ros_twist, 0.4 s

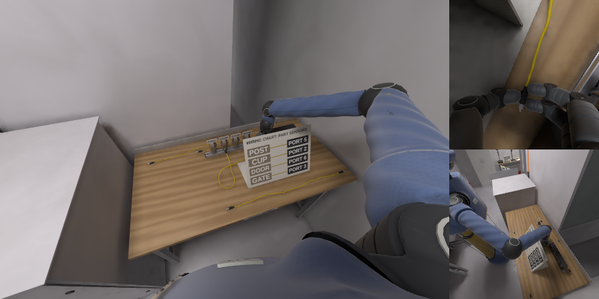R 766 -452 2, 0 -1 -100, 92 40 0, 9, tips 0 -17 158, 15 15 159, -15 14 160. Base. Head -15 48. Camera 133 -29 850, 64 -17 -75, -26 -97 0

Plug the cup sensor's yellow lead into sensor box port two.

twist: {linear: {x: -0.001, y: 0.002, z: 0.001}, angular: {x: 0.00, y: 0.00, z: 0.00}}
gripper: {position: 0.000}
thumb: {thumb_x: 0.000, thumb_y: 0.010, thumb_z: -0.007}
index: {index_x: 0.000, index_y: -0.007, index_z: -0.004}
middle: {middle_x: 0.000, middle_y: -0.007, middle_z: -0.004}
cmd_vel: {linear: {x: 0.000, y: 0.000}, angular: {z: 0.000}}
head: {pan: 0.00, tilt: 0.00}
